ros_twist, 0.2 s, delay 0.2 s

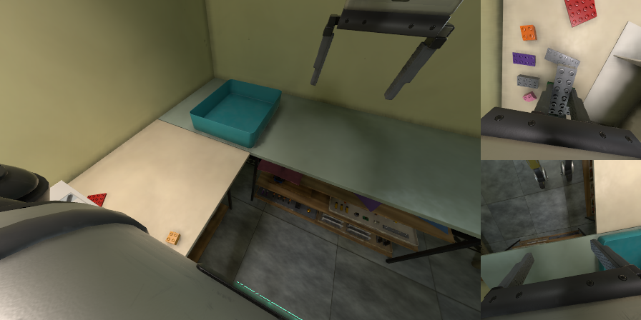R 445 -24 1219, 0 0 -100, 0 100 0, 110. L -55 646 904, 0 0 -100, 2 -100 0, 30. Base. Head 25 50. Camera 111 33 1345, 58 27 -77, 42 -91 0

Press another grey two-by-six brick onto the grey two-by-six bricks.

right_twist: {linear: {x: 0.000, y: 0.000, z: 0.000}, angular: {x: 0.00, y: 0.00, z: 0.00}}
right_gripper: {position: 0.110}
left_twist: {linear: {x: 0.000, y: 0.000, z: 0.000}, angular: {x: 0.00, y: 0.00, z: 0.00}}
left_gripper: {position: 0.000}
cmd_vel: {linear: {x: -0.257, y: -0.002}, angular: {z: -0.05}}
head: {pan: 0.00, tilt: 0.00}
